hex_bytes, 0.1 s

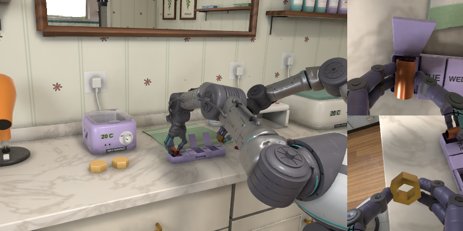R 159 326 934, -65 68 -32, -34 12 93, 20, tips 0 -16 95, 8 17 97, -8 15 97. L 14 385 980, -10 96 25, 90 -2 44, 15, tips 0 13 96, 8 -13 97, -8 -12 97. Camera 1224, 1 27 96, 100 -3 0

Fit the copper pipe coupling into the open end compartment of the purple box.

800800800800800800EFA8008008008008008008008008007EF800812800800800FFA800800800800800800800800800
